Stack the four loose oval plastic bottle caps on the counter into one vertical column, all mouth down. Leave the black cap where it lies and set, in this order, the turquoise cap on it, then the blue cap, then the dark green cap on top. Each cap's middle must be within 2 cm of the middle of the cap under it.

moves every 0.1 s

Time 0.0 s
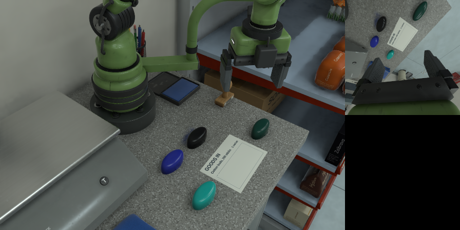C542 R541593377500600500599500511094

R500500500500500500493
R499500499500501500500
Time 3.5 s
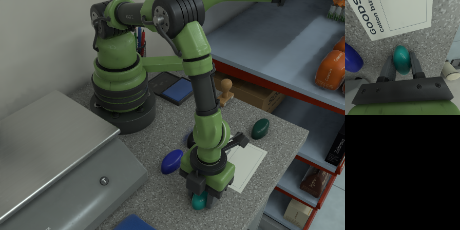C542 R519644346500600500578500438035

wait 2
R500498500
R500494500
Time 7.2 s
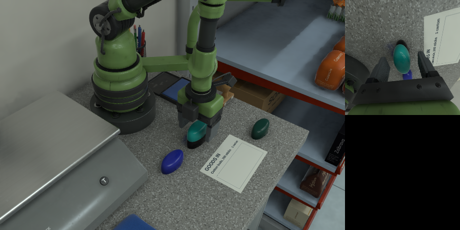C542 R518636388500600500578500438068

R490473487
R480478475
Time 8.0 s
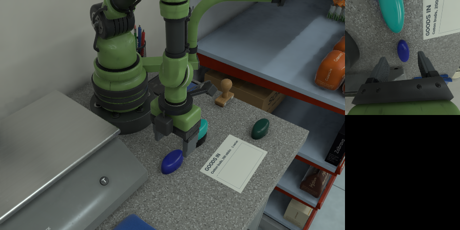C542 R503630370500600500578500438068

R496504494
hold
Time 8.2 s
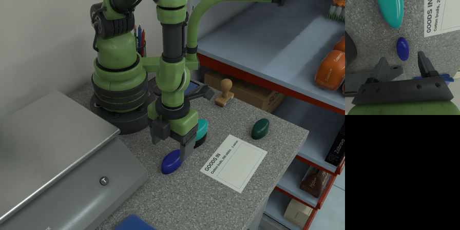C542 R502631369500600500578500438068

hold
hold
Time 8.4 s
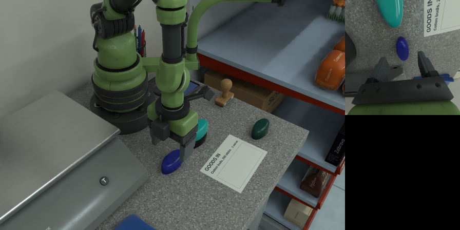C542 R502631369500600500578500438068

R500511500
R500521500500501500500
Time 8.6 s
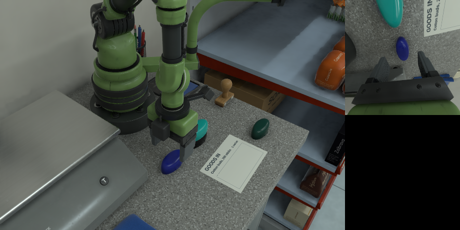C542 R502632369500600500578500438068

R500530500
R500531500500501500485
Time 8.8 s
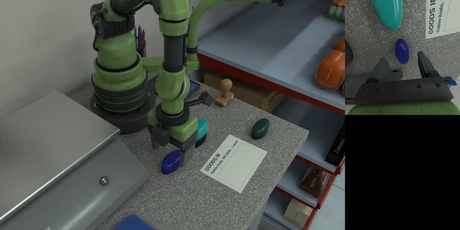C542 R502636369500600500578500437068

R500525500
R500518500
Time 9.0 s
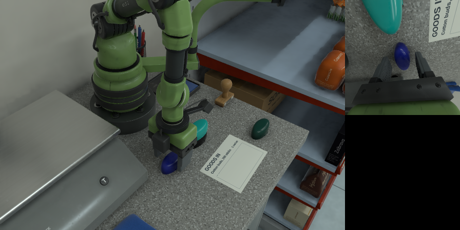C542 R502641369500600500578500437053

hold
hold
